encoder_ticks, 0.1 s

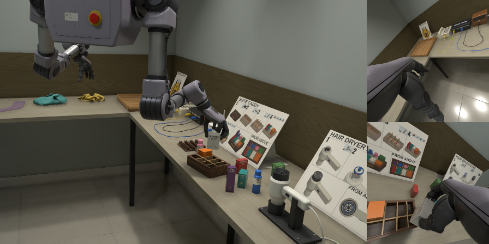R joints -16 3 106 -31 -80 81, 336 -377 190, 5 5 -100, 25 -97 -4, 45, tips 14 17 124, 23 77 125, 5 77 125, -12 43 56, -28 40 51. L joints 23 23 87 24 -73 -1, 592 425 327, 0 0 -100, -100 0 0, 96, tips 15 12 123, 26 -105 124, 5 -106 125, -16 -106 122, -40 -102 103. Torso joints 678. Base. Camera -1123 -677 668, 92 28 -28, 31 -95 5
1871,2080,3255,1697,1138,2964,45,14,17,124,23,77,125,5,77,125,-12,43,56,-28,40,51,2307,2314,3044,2317,1212,2036,96,15,12,123,26,-105,124,5,-106,125,-16,-106,122,-40,-102,103,678,0,0,2048

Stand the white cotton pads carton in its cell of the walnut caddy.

1891,2114,3246,1806,1258,2775,31,18,53,113,21,57,121,5,59,119,-12,43,56,-27,40,51,2307,2314,3043,2318,1212,2036,96,15,12,123,26,-105,124,5,-106,125,-16,-106,122,-40,-102,103,678,0,0,2048
